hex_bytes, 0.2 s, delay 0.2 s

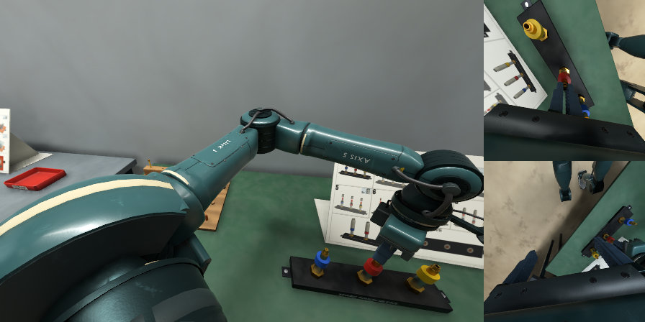R 326 146 -57, 0 100 0, -64 0 76, 110. L 296 355 194, 0 100 -1, -77 -1 -64, 7. Base. Head 50 32. Camera 487, 0 53 85, 100 0 0

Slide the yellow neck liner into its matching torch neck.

800800800800800800000800800800800800800CD0800800800800800
